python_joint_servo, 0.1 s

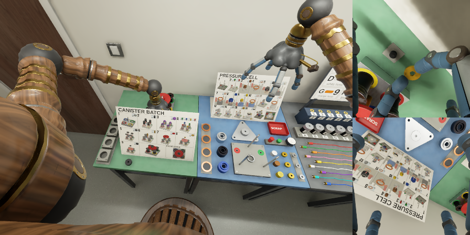R joints 36 74 -64 90 72 -115 -43, 750 -214 1235, 0 0 -100, 0 100 0, 195, tips 0 -110 179, 109 0 179, 0 109 179, -109 0 179. L joints 52 87 -125 106 75 -57 74, 599 299 900, 1 0 -100, -97 -25 -1, 23, tips 0 21 162, 126 0 173, 0 -21 162, -127 0 172. Torso joints 486. Base. Camera 107 23 1720, 54 18 -82, 31 -95 0
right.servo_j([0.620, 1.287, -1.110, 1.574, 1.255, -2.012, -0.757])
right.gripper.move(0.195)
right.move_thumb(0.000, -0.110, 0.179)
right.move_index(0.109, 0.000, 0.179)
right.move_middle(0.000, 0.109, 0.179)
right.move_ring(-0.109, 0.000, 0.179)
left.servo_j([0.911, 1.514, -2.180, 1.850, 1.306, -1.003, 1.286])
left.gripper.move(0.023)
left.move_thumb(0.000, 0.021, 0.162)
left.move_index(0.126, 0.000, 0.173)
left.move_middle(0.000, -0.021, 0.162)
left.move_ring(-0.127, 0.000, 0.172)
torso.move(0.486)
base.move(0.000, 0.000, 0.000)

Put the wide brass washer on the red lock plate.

left.servo_j([0.905, 1.537, -2.152, 1.848, 1.345, -1.021, 1.267])
left.gripper.move(0.008)
left.move_thumb(0.000, 0.019, 0.160)
left.move_index(0.132, 0.000, 0.168)
left.move_middle(0.000, -0.017, 0.159)
